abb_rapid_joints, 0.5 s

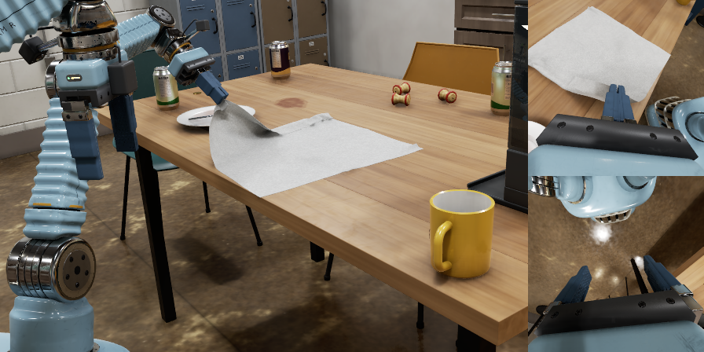R joints -60 18 -5 64 -11 114 51, 312 13 207, 0 0 -100, 0 100 0, 94. L joints 79 7 -4 59 45 103 83, 264 648 126, 68 -26 -68, -35 -93 -1, 2. Torso joints 239. Camera 680 -667 439, -23 91 -35, 97 21 -8
T_ROB_R: MoveAbsJ [-59.5,18.0,-5.2,64.4,-10.8,113.9,51.3], vmax, fine, tool0;
T_ROB_R: g_MoveTo 94.0;
T_ROB_L: MoveAbsJ [78.7,7.4,-4.0,58.6,44.8,102.6,83.2], vmax, fine, tool0;
T_ROB_L: g_MoveTo 1.7;
Set_torso [238.6];

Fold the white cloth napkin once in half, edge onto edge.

T_ROB_L: MoveAbsJ [60.6,5.8,3.6,58.4,13.7,97.5,93.6], vmax, fine, tool0;
T_ROB_L: g_MoveTo 1.8;
